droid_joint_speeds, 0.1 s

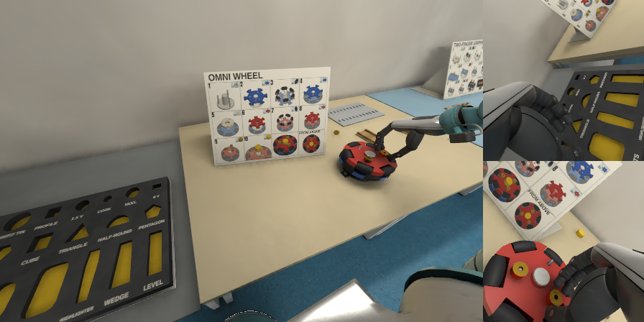R joints 87 119 -77 109 102 -50 -8, 360 -584 95, 2 -1 -100, 100 -6 2, 26, tips 15 26 124, 24 67 125, 6 67 125. L joints -11 75 60 131 104 -89 0, 362 361 173, 0 0 -100, -82 58 0, 31, tips 15 -24 125, 24 -70 126, 6 -70 125. Torso joints 209. Base. Head -23 44. Camera 186 -31 416, 66 -27 -70, -38 -92 0

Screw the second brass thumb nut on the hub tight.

[0.38, -0.52, -0.17, -1.02, 1.10, -1.12, -2.49, 0.73, 0.000, 0.000, 0.000, 0.000, 0.000, 0.000, 0.000, 0.000, 0.000, 0.00, -0.02, 0.00, 0.01, -0.01, 0.00, 0.00, 0.67, 0.000, 0.000, 0.000, 0.000, 0.000, 0.000, 0.000, 0.000, 0.000, 0.004, 0.000, 0.000, 0.00, 0.00, 0.00]
